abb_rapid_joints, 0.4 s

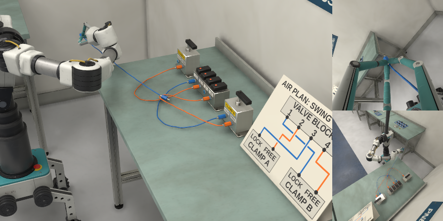R joints 106 56 -106 122 -25 35 -78, 422 82 1000, -17 92 -36, 6 -36 -93, 3, tips 0 -6 197, 9 3 199, -8 3 199. Torso joints 217. Base. Camera 64 -1983 1947, 29 78 -56, 93 -36 -1
MoveAbsJ [105.6,56.0,-105.8,121.7,-24.9,35.2,-78.4], vmax, fine, tool0;
g_MoveTo 3.1;
Set_thumb [0.0,-6.1,197.3];
Set_index [9.0,2.6,198.8];
Set_middle [-8.1,2.6,198.8];
Set_torso [217.2];
Set_base [0.0,0.0,0.0];

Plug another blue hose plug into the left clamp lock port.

MoveAbsJ [107.3,55.7,-107.1,122.7,-23.5,34.3,-79.1], vmax, fine, tool0;
g_MoveTo 0.0;
Set_thumb [0.0,-4.2,197.0];
Set_index [1.6,0.4,196.5];
Set_middle [-0.5,0.4,195.9];
